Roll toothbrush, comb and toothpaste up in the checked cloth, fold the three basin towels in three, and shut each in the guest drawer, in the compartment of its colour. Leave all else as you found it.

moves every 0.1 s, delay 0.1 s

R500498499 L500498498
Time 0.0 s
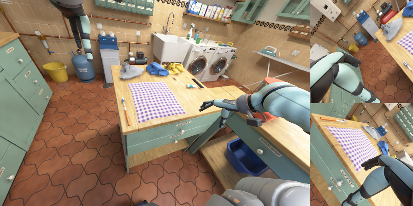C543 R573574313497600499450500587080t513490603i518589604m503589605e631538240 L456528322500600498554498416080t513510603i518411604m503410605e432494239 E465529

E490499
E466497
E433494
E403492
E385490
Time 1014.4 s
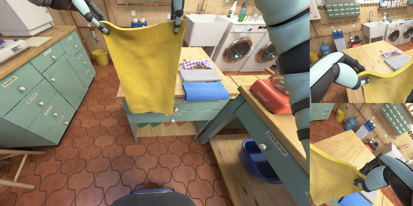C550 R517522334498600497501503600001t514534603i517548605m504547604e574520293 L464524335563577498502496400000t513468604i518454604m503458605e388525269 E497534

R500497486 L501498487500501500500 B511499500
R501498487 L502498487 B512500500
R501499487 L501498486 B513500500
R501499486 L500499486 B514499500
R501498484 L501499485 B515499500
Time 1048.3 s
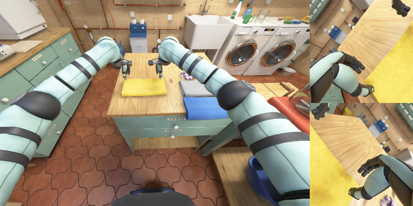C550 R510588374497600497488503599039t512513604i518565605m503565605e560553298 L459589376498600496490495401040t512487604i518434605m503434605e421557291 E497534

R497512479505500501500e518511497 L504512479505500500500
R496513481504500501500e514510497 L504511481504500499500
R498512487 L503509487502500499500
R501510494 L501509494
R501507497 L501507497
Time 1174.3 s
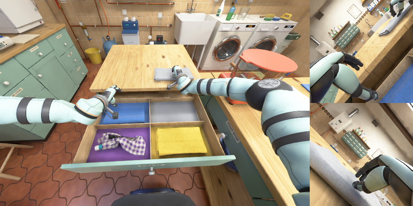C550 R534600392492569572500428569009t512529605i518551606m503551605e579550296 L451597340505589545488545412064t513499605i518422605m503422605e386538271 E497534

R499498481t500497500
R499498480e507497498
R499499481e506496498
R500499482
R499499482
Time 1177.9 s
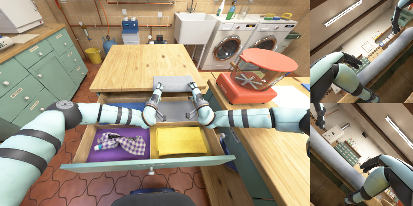C550 R554608358487554583498416554073t512497605i518582606m504582606e610556277 L508605359524555580483583447076t512505605i518416605m503417605e432567291 E497534

R498497519 L496498519
R499496517e492508505 L497497518
R499497515 L498497517
R499498509 L498498510
L498498502
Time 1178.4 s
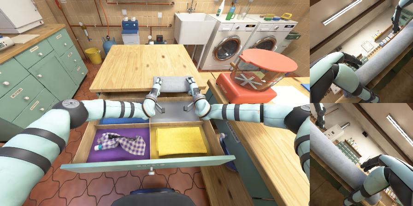C550 R554608368487554583498416554076t512495605i518584606m504583606e606559280 L507605370524556580483583447076t512505605i518416605m503417605e436566292 E497534

hold
hold
hold
hold
R498498499
L498499499
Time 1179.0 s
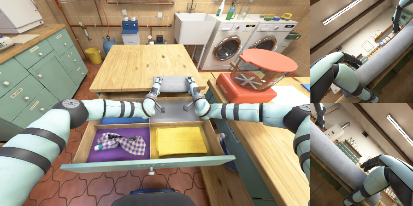C550 R554608369487554583498416554076t512495605i518584606m504583606e605559280 L507605371524556580483583447076t512505605i518416605m503417605e437566292 E497534

R498498499
hold
hold
R499497500t500501500i500498500m500498500 L499495499t500497500i500503500m500503500
R499495500i500499500m500500499 L498493500m500501500
R499493497t500506501i500496501m500498500 L499492497t500492501i499505501m500503500
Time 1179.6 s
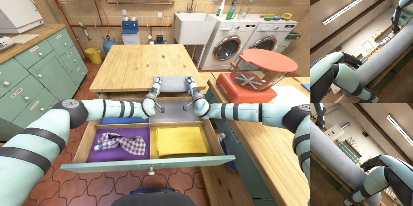C550 R553608369487554583498416554075t512495605i518583606m504583606e605559281 L506605371524556580483583447075t513505605i518417605m503417605e436566292 E497534

R499493493t500503500i500497500m500497500 L500492493t500497500i500503500m500504500e498494501
R500494491t500508499i500491499m500491500 L499493491t500493500i500508500m500510500e498494501
R501495491t500508499i500491499m500488500 L500494491t500491499i500509499m500512500
R500496494t500508499i500491499m500488500 L500495493t500490499i500510499m500511500
R499497497t500510500i500490500m500489500 L499497496t500490500i500510500m500506500
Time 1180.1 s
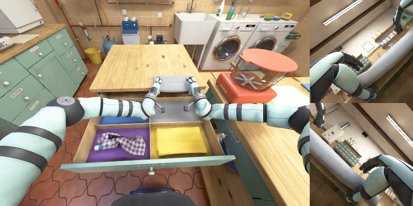C550 R553605366487554583498416554058t513503605i518574605m504575605e607558279 L507602368524556580483583447057t513496605i518426605m503427605e434563293 E497534

R498497498t500510500i500495500m500495500 Lt500496500i500506500m500505500
R499497498t500506500i500493500m500495500 L499497498t500494500i500505500m500505500
R499497498t500508500i500495500m500495500 L499496497t500495500i500505500m500505500
R499497497t500505500i500493500m500492500 Lt500494500i500507500m500507500
R499497497t500510500m500495500 L499497498t500491500i500504500
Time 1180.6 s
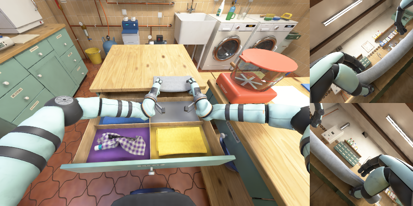C550 R553605365487554583498416554037t513514605i518564605m504564605e608557279 L506601367524556580483583447036t513486604i518436605m503436605e434563293 E497534

R499497498t500504500i500496500m500495500 L499497498t500496500i500505500m500505500
R499497498t500504500i500496500m500495500 Lt500496500i500505500m500505500
Rt500503500i500496500 L499498499i500502500m500502500
Rt500504499i500498499m500499499 Lt500496499i500502499
Rt500502500i500499500m500498500 Lt500498500i500502500m500502500
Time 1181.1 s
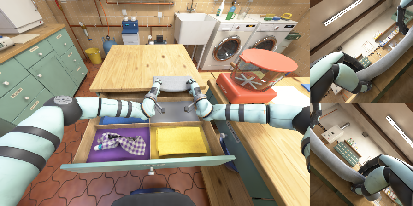C550 R553604365487554583498416554022t513522605i518557605m504556605e608557278 L506601366524556580483583447022t513479605i518444605m503444605e433562293 E497534

Rt500504500i500496500m500495500 Lt500496500i500504500m500505500
Ri500497500m500496500 Lt500497500i500503501
Rt500504500i500496500m500496500 Lt500496500i500504500m500505500
Rt500505500i500496500m500495500 Lt500496500i500505500m500505500
Rt500505500m500495500 Lt500496500i500506500m500505500
